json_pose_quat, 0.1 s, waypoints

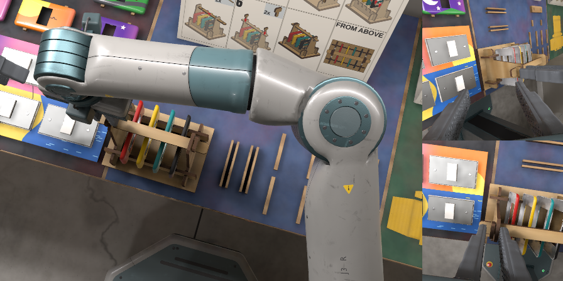R 437 239 170, 0 1 -100, -2 -100 -1, 20. L 452 406 210, -1 -72 -69, -1 -69 72, 70. Base. Camera 269 17 1001, 21 4 -98, 27 -96 2
{"right": {"position": [0.437, 0.239, 0.170], "rotation": [0.004, -1.000, 0.011, 0.000], "gripper": 0.020}, "left": {"position": [0.452, 0.406, 0.210], "rotation": [0.391, 0.920, -0.008, -0.004], "gripper": 0.070}, "base": [0.000, 0.000, 0.000]}

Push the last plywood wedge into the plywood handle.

{"right": {"position": [0.431, 0.224, 0.199]}, "left": {"position": [0.451, 0.406, 0.210]}}
